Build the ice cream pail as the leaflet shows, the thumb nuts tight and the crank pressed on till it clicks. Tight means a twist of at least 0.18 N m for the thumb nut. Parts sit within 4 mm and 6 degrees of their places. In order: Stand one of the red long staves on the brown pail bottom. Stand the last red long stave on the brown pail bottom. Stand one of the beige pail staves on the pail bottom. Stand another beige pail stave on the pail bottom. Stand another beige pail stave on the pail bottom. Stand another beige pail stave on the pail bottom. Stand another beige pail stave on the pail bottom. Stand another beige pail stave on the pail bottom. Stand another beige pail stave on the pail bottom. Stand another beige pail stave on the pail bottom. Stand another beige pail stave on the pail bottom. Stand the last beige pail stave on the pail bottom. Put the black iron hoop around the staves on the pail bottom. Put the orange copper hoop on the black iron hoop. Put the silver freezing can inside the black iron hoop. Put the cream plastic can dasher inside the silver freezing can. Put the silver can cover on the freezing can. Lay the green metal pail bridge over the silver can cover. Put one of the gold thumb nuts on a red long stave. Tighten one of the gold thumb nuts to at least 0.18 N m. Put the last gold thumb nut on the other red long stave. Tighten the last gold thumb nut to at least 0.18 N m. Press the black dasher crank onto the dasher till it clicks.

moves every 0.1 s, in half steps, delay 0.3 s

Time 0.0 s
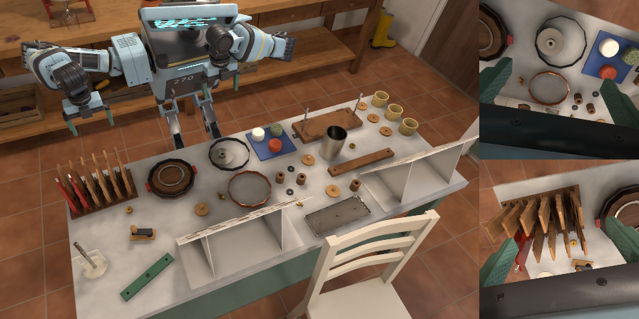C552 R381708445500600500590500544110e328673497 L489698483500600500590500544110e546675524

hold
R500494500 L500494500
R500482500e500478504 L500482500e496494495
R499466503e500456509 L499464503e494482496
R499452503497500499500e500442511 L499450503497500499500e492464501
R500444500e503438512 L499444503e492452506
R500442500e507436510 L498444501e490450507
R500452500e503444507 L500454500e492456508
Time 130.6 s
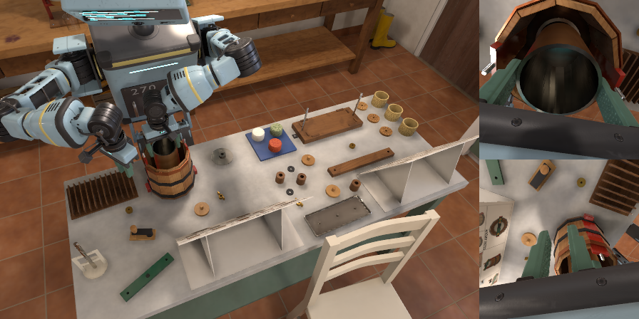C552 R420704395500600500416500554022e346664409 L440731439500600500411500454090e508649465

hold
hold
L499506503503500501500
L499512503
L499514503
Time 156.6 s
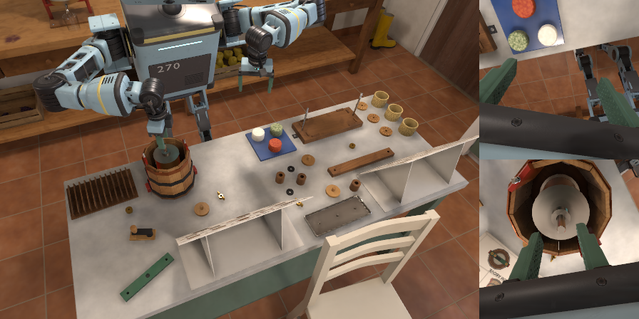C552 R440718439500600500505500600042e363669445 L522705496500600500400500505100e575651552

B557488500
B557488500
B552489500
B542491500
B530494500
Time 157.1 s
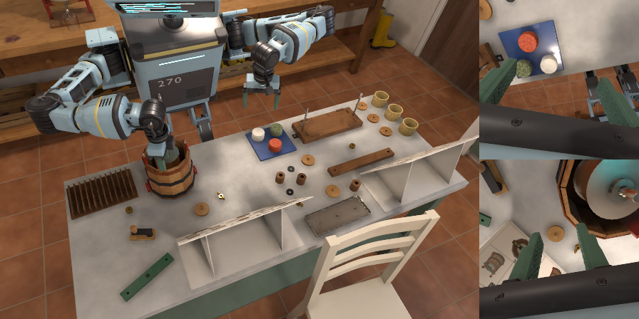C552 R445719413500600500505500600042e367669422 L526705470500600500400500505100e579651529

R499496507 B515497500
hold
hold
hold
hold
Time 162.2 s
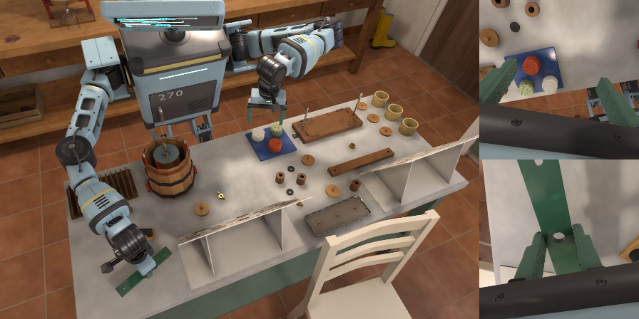C552 R433760341500600499428501569034e385690401 L529705453500600500400500505100e582651509

R497390497e498448501
R496398502e502454499
R499418503e501462502
R502444504
R502472504
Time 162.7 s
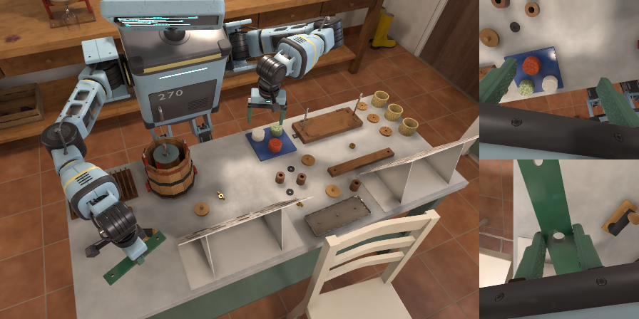C552 R433730341500600500428500569034e383676400 L529705453500600500400500505100e582651509

hold
hold
hold
B497502500
B488508500
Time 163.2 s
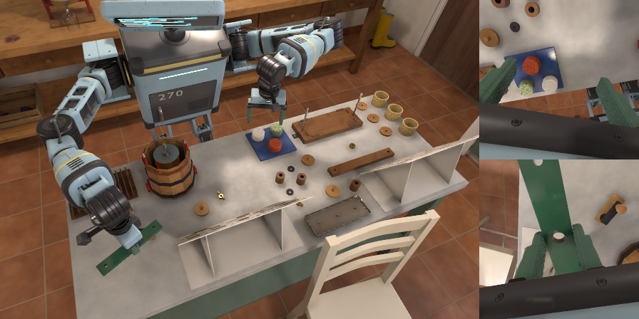C552 R433717341500600500428500569034e383670400 L529705453500600500400500505100e582651509

B477517500
B467524500
B460528499
B458529499
B462527500
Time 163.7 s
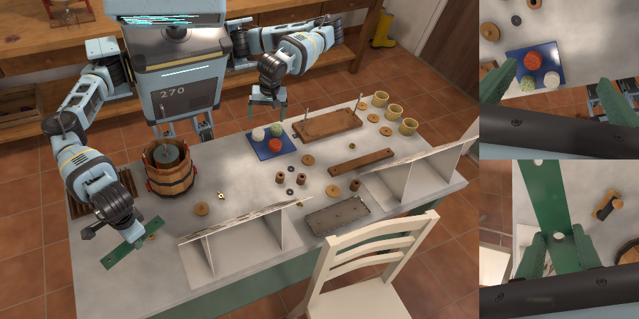C552 R434718348500600500428500569034e384670406 L531705460500600501400500505100e584651515

B469522500
B480515500
B492506500
hold
hold
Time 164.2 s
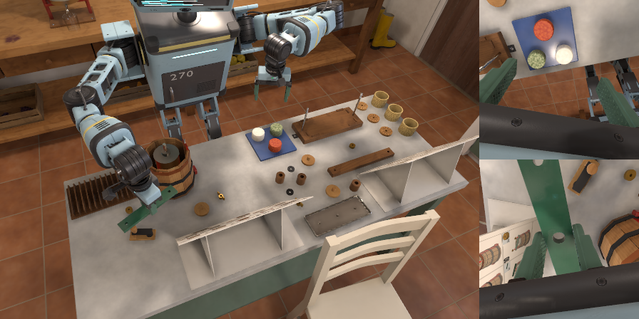C552 R440717374500600499428500569034e390670430 L537705486500600500400500505100e589651539

hold
hold
hold
hold
hold
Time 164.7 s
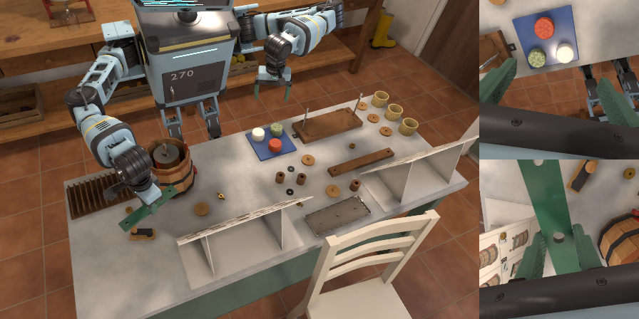C552 R440718373500600500428500569034e390670432 L537705485500600500400500505100e590651541

hold
hold
R503498527500504500500
R504500555500510500500
R508500584500514500500
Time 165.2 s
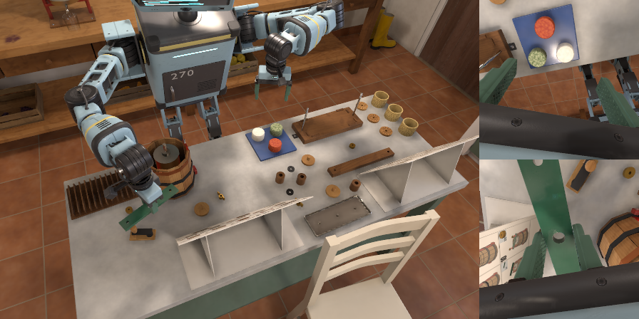C552 R440718374500600500428500569034e391670433 L537705486500600500400500505100e590651541

R513500604502518499500
R514498616502518499500e447496513
R512496617502520499500e454490514
R513494619503520501500
R514496616503520501500
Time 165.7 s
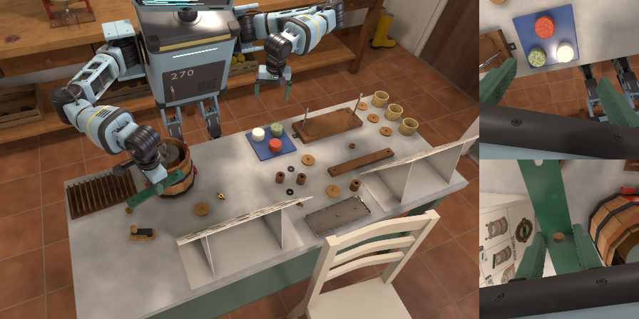C552 R442718393500600499436501577034e379671434 L537705486500600500400500505100e590651541

R510498603502518499500
R505498585502514499500
R502498558503510501500
R500498535501506502500
R500498515
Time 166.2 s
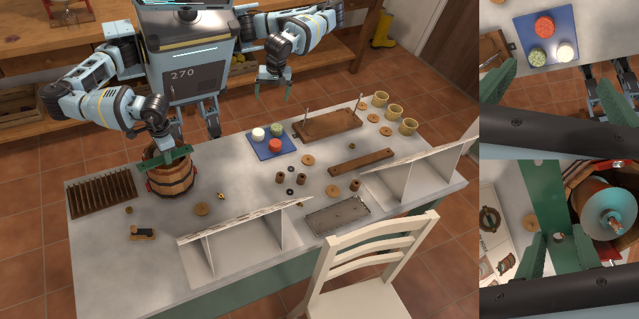C552 R445717422500600499451501587034e370670437 L537705486500600500400500505100e590651541

hold
hold
R491500524e485494505
R481502546e475494509
R475500557e472498510
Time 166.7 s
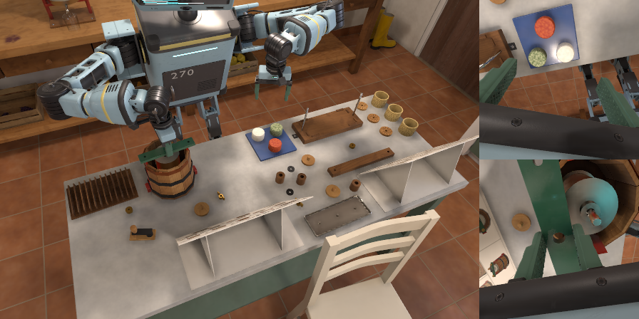C552 R445717429499600500454500589034e369670437 L537705486500600500400500505100e590651541

R478500554e472500510
R487506534502500499500e485502506
R495508513
R498510501
R501510497
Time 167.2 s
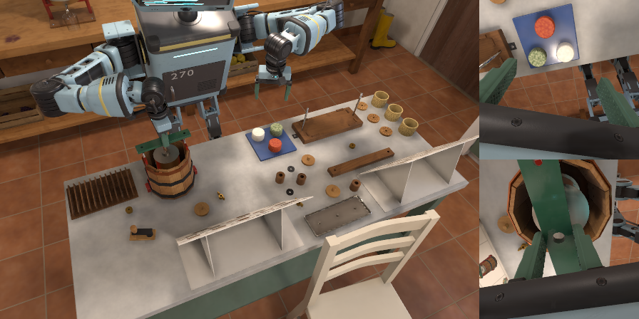C552 R440717441500600499454501589034e364669439 L537705486500600500400500505100e590651541

R502514499
R502514499
hold
hold
hold
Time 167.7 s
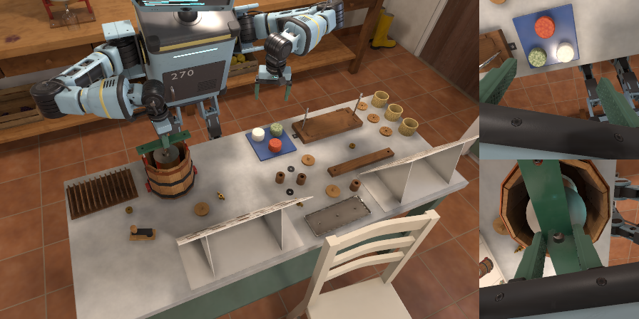C552 R440721441500600500454500589034e363670440 L537705486500600500400500505100e590651541

R501492497
R499484498
R499486494
R499498492
R498506495
R498508496
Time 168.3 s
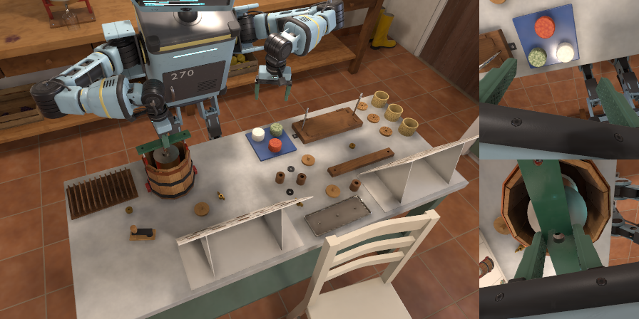C552 R440719441500600500454500589034e363670440 L537705486500600500400500505100e590651541

R499510498
R500512500
hold
hold
hold
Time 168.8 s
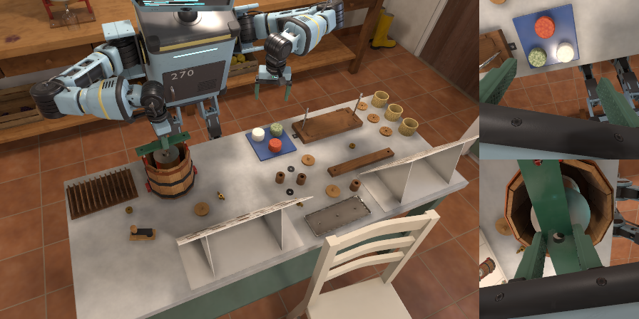C552 R440721439500600500454500589034e363671440 L537705486500600500400500505100e590651541

R498494501
R498484501
hold
R501498502
R502506504
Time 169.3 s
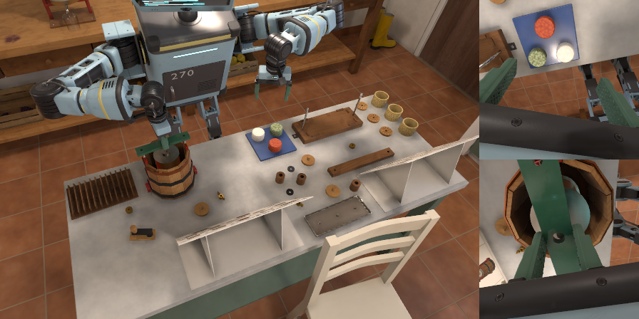C552 R440720440500600500454500589034e363671440 L537705486500600500400500505100e590651541

R503508501
R500510500
R499512498
hold
hold
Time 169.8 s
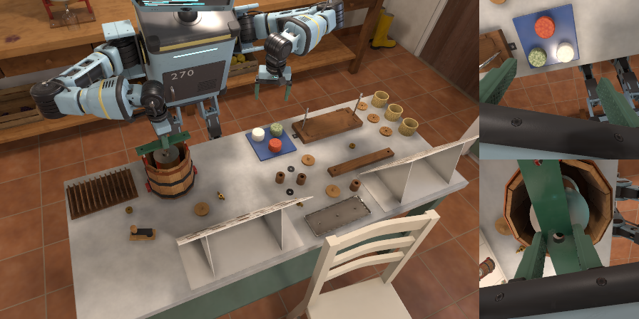C552 R440720440500600500454500589034e363671440 L537705486500600500400500505100e590651541

hold
R500502500
R499506503500502500500
R499510503
R501510502
R500510500
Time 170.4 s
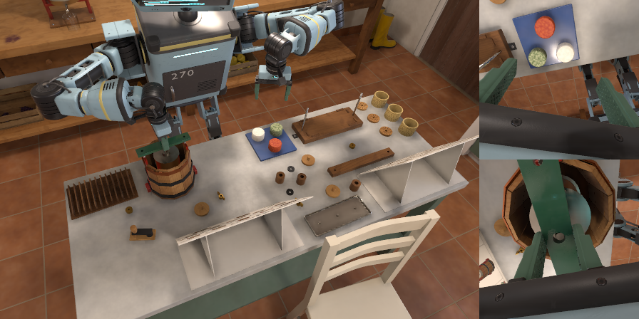C552 R440722440500600500454500589034e363672440 L537705486500600500400500505100e590651541

R500510500
R501510502
R503510501
R503512501
R500510500e500498500
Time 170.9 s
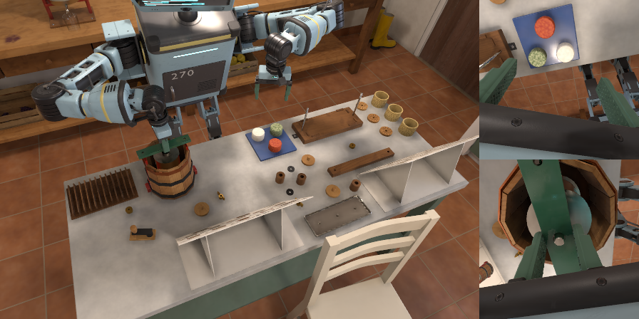C552 R440725440500600500455500589034e363673440 L537705486500600500400500505100e590651541

R500508500
R500504500
hold
hold
R500500500500500500514
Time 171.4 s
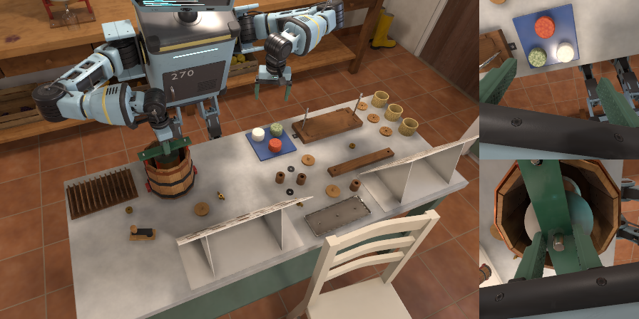C552 R440728440500600500455500589034e363674439 L537705486500600500400500505100e590651541

R500500500500500500512
hold
hold
R500494500
R501474502
R494458496500494500500
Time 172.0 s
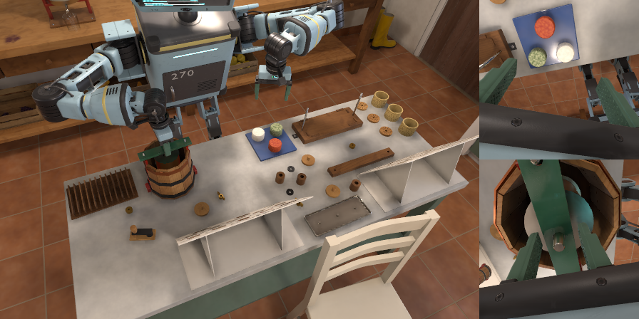C552 R440728440500600500455500589046e363674439 L537705486500600500400500505100e590651541

R469458470500474500500
R443470444500456500492
R426490430500444500500
R423510424500440500500e446508532
R427528427500440500500
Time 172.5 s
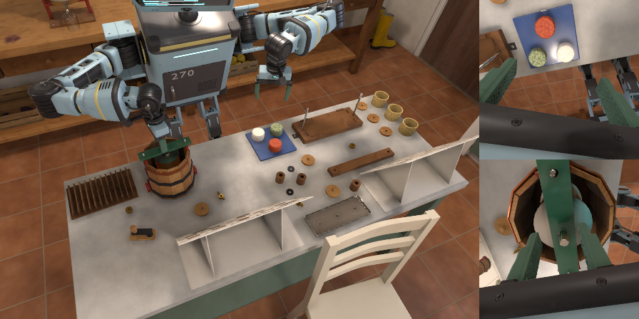C552 R436720436500600500444500583045e361671441 L537705486500600500400500505100e590651541

R434542435498444501500
R444568446498454501500
R456586454498462501500
R464594457500466500500
R466592458500466500500
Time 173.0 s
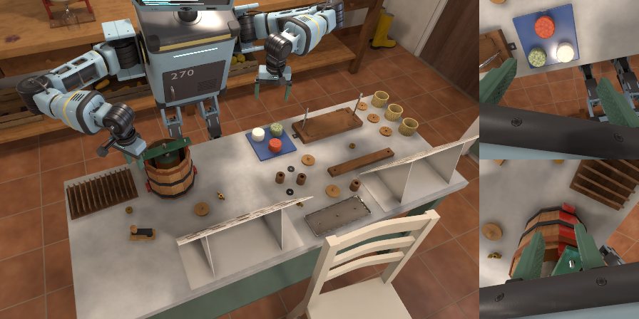C552 R417726417500600500410500543038e347675449 L537705486500600500400500505100e590651541

R468586462498468501500e500520500
R472578466498472501500e502516499
R481562478497482499500e504516498
R490544487499490498500
R496524495500496500500
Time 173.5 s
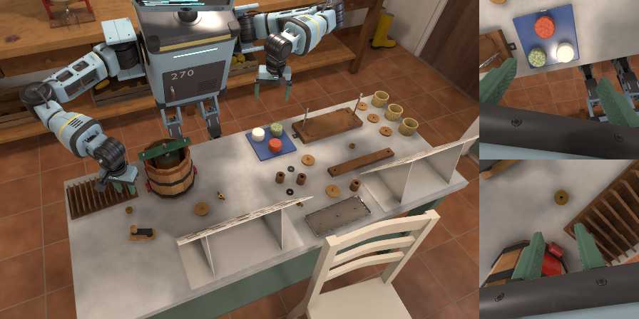C552 R407751406500600501401500514038e345682450 L537705486500600500400500505100e590651541

hold
hold
hold
R499526498
R497552497
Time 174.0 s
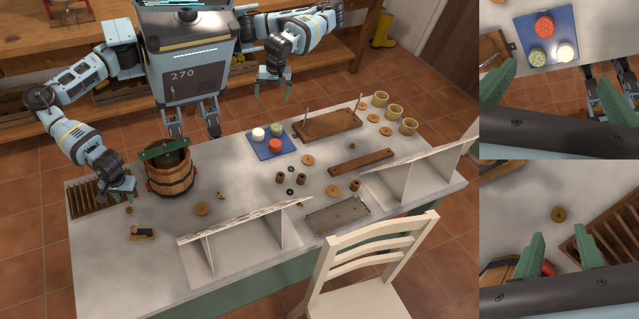C552 R405759404500600501400500507038e346685450 L537705486500600500400500505100e590651541

R498566496
R500562496
R500550500
R498534501497500499462
R498516501
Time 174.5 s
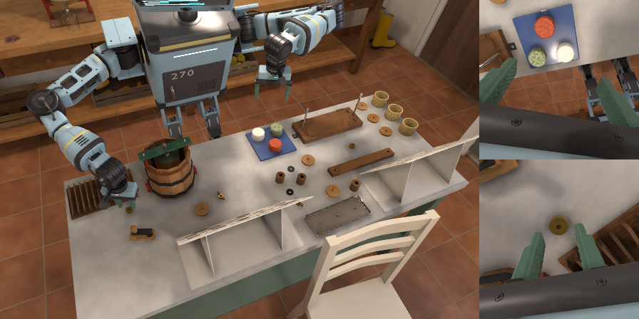C552 R405769403500600501400500507038e348689449 L537705486500600500400500505100e590651541

hold
hold
R500496500
R500476500
R501448502
R500422504e485466506
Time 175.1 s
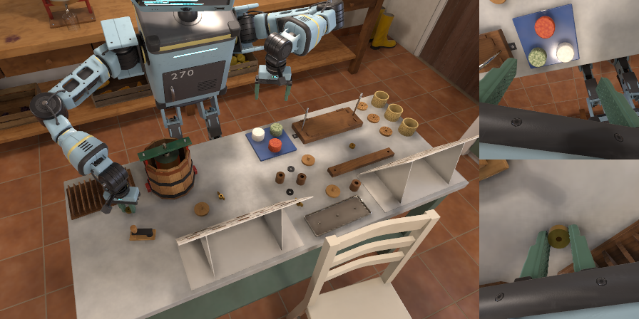C552 R404775403500600500400500507025e349692449 L537705486500600500400500505100e590651541

R501404508503498501500
R511396515503492501500
R522400525500486500500
R525400533500480500500
R526400539501478502500
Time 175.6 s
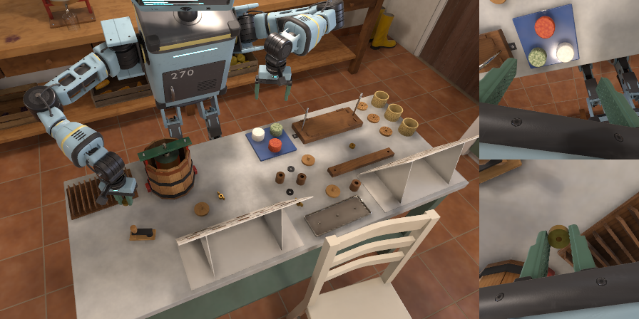C552 R404760404500600499400500507025e346685450 L537705486500600500400500505100e590651542

R530404544503476501500e503466497
R535410546502474499500
R536424558502468499500
R539438570500464500500
R539452568500466500500
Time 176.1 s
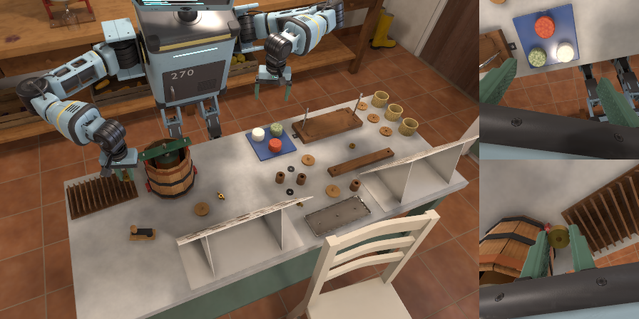C552 R411733413500600499401500489025e344678451 L537705486500600500400500505100e590651541

R536462558503470501500
R528474538503478501500
R516486521500486500500
R507494510
hold
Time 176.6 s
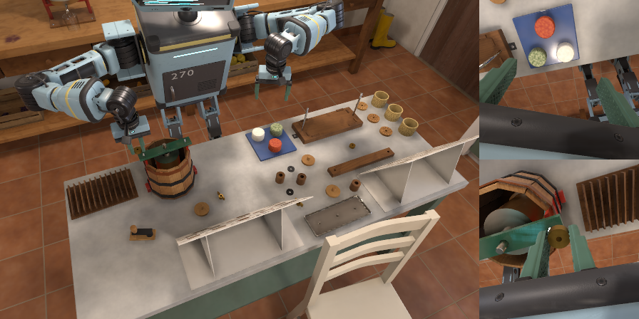C552 R421717430500600500408500460025e347672449 L537705486500600500400500505100e590651541

hold
hold
hold
R498516495
R495530489
R496532491
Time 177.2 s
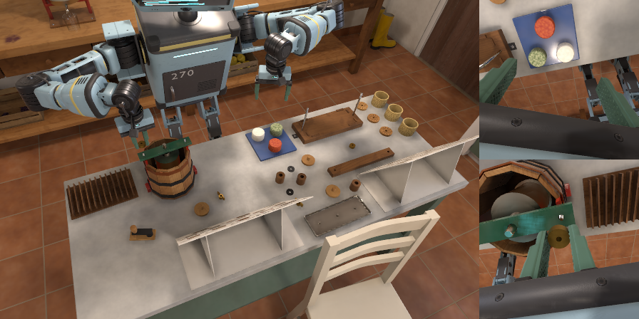C552 R423715433500600500411500454025e348671448 L537705486500600500400500505100e590651541

R498524496
R500512500
hold
R500500500
hold
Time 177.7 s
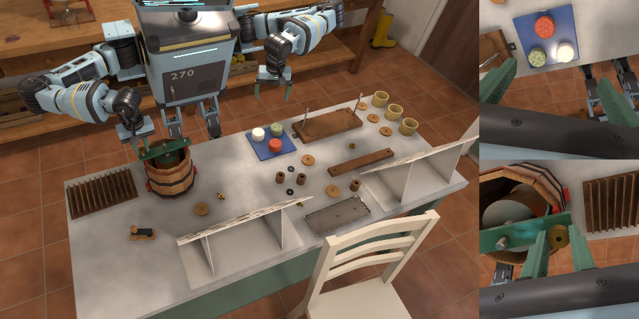C552 R423721431500600500411500454025e348674448 L537705486500600500400500505100e590651541

hold
R502502499e500494500
R502506499
R502512499
R502516499
hold
R500502500
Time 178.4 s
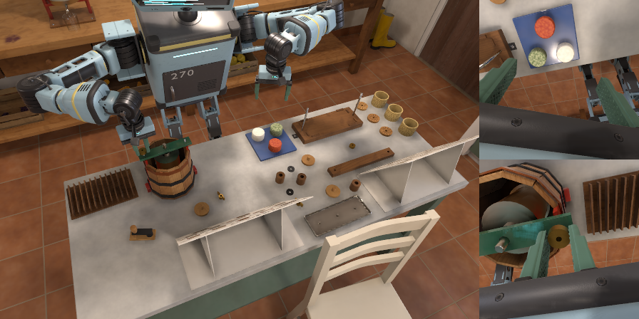C552 R423722431500600500411500454025e348674448 L537705486500600500400500505100e590651541

hold
hold
R499502498500546500500
R501502497500594500500
R501502497500612500500e500496500
R502502499500614500500
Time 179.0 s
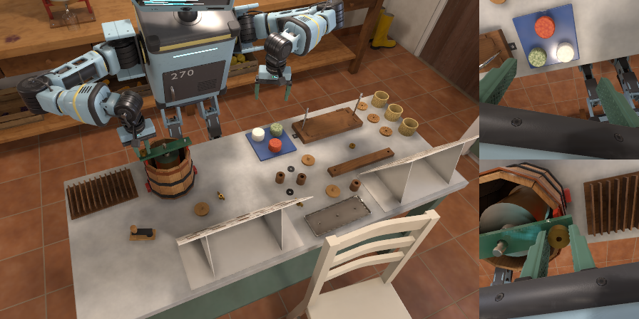C552 R423724431500600500409500458025e348674448 L537705486500600500400500505100e590651541

R500502500500614500500
R500502500500614500500e500496500
R499502498500614500500
R499502498500614500500
R501502497500612500500
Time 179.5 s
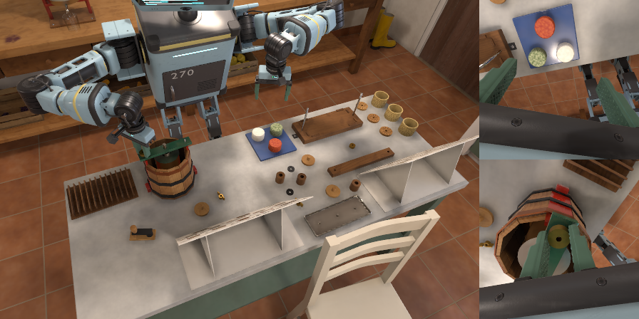C552 R423724431500600500418500557025e348674448 L537705486500600500400500505100e590651541

R502502499500612500500e502494499
R500502500500614500500
R500502500500614500500
R500504500500614500500
R500504500500614500500e500496500
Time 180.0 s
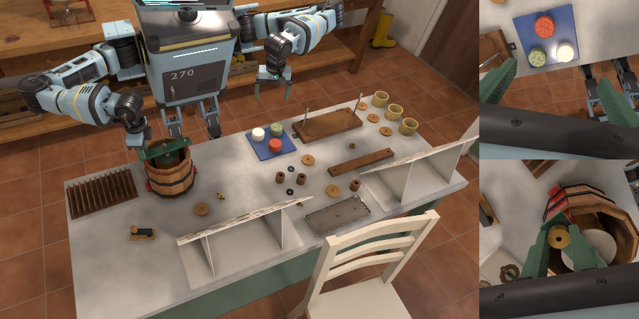C552 R423724431500600500509500600025e348673448 L537705486500600500400500505100e590651541

R500504500500612500500
R499504498499612498500
R499504498499614498500e501496502
R500502500500614500500
R500502500500614500500
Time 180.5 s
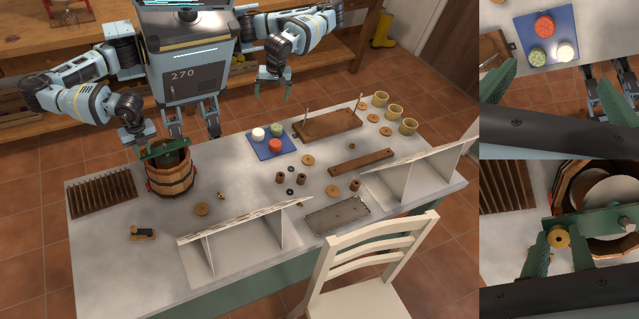C552 R423724431499600500591501542025e348673448 L537705486500600500400500505100e590651541

R498502501500614500500
R498502501500612500500e496498502
R499502498499612498500
R500502500500614500500
R500502500500606500500e498496501
